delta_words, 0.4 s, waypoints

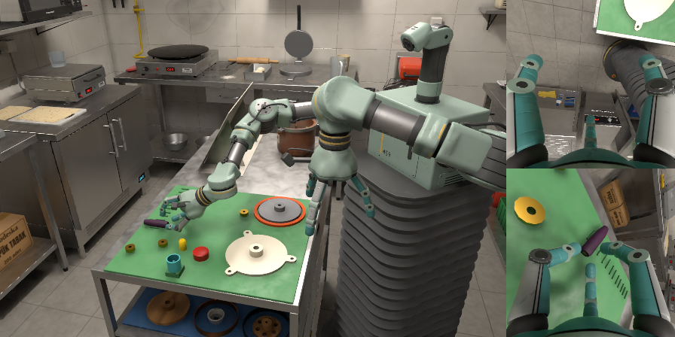R -287 735 1079, -76 62 19, -9 -40 91, 34, tips 0 -25 146, 22 13 146, -22 13 147. L 146 477 719, 0 100 0, -39 0 92, 142, tips 0 82 147, 71 -41 147, -71 -41 147. Base. Camera 779, -1 46 89, 100 3 0

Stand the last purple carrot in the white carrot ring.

R left 21 down 12 away 6 cw 1 close 1t500500500i500500500m500500500 L right 0 tipaway 0 B500500500
